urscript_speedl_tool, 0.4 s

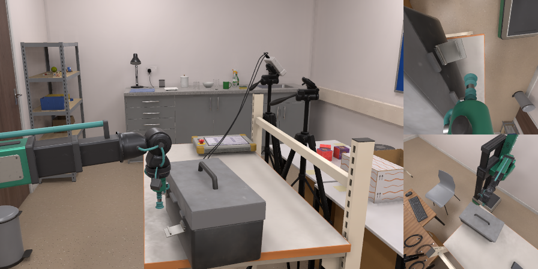R -121 454 948, 0 100 0, -96 0 -28, 40. Camera 594, 0 25 97, 100 0 0

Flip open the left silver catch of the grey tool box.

speedl(in_tool([-0.205, -0.011, -0.066, 0.00, 0.00, 0.00]), a=5)
rq_move(0)
